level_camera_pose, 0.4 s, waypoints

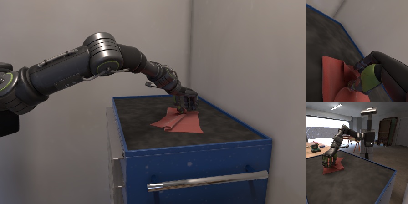R 136 292 1045, 19 97 16, 72 -25 65, 33, tips 16 25 114, 25 73 114, 7 76 115, -11 76 112, -27 74 99. Camera 428, 0 25 97, 100 0 0
R534573511519597516572475565033t500500500i500500500m500500500r500500500l500500500

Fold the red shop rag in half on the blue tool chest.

R554571524529594518579466551034i500503500l500503499
